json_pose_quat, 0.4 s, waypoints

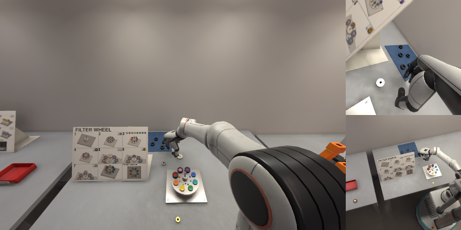R 595 151 55, -2 -2 -100, 86 51 -3, 22, tips 24 36 154, 24 97 157, 9 62 105, -14 57 94, -31 56 84. Base. Camera 32 154 629, 88 -2 -47, -3 -100 0
{"arm": {"position": [0.595, 0.151, 0.055], "rotation": [0.003, -0.493, -0.870, 0.013], "gripper": 0.022, "thumb": [0.024, 0.036, 0.154], "index": [0.024, 0.097, 0.157], "middle": [0.009, 0.062, 0.105], "ring": [-0.014, 0.057, 0.094], "little": [-0.031, 0.056, 0.084]}, "base": [0.000, 0.000, 0.000]}

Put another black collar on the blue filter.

{"arm": {"position": [0.688, 0.214, 0.017], "rotation": [-0.001, -0.409, -0.913, 0.002], "gripper": 0.021, "little": [-0.030, 0.056, 0.083]}}
